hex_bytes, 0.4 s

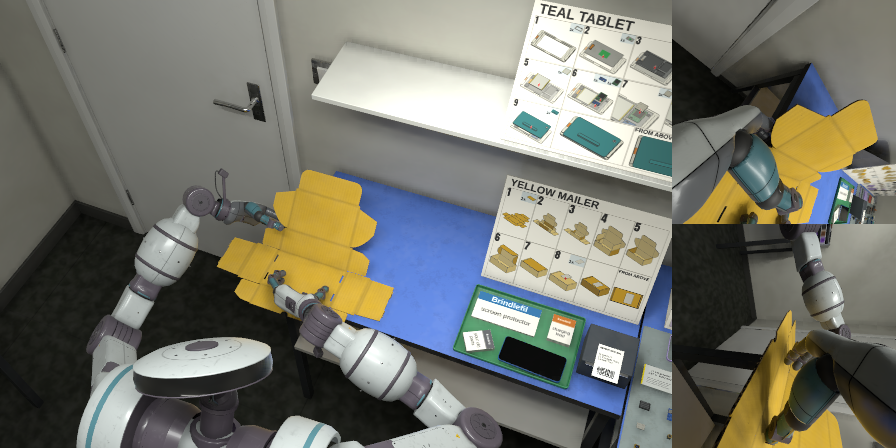R -195 1669 1080, 22 55 81, -95 -6 31, 105, tips 18 -4 153, 28 121 154, 6 121 155. L -244 1608 1241, 87 8 -49, -24 -79 -56, 85, tips 21 -5 153, 30 -110 155, 5 -110 154. Base. Camera 2487, -5 79 61, 100 6 0

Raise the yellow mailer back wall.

8008008008008008001E581E8017F88107FA8028008008007978C18027F77A5A41499800800800800800800800800800800800800
